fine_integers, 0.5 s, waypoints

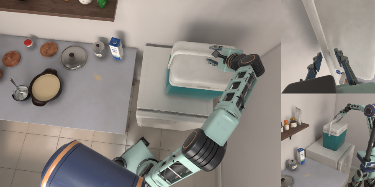R 646 271 408, 30 54 -78, -57 -56 -60, 50. Camera 100 167 1157, 17 22 -96, 78 -62 0
64602,27111,40776,-23120,8887,-1196,5016

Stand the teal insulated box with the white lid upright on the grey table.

64564,27073,40866,-23116,8891,-1201,0
